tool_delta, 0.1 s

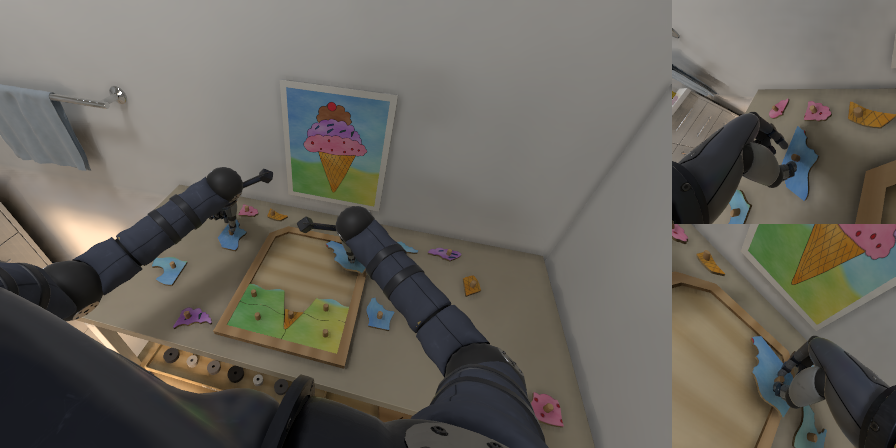R 63 611 545, 6 100 -1, 15 0 99, 1, tips 15 35 124, 16 57 126, 7 45 62, -10 43 56, -22 42 51. L -261 609 642, 0 100 0, 58 0 -81, 11, tips 16 -28 124, 15 -66 125, 6 -43 74, -10 -40 66, -21 -39 59. Base. Camera 656, 2 68 73, 100 -4 0

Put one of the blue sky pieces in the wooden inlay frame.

R500500500498502500499t501508498i502492497m500500500r500499500l501499500 L500500500t500500501i500500500m500500500r500500499l500500500 B500500500
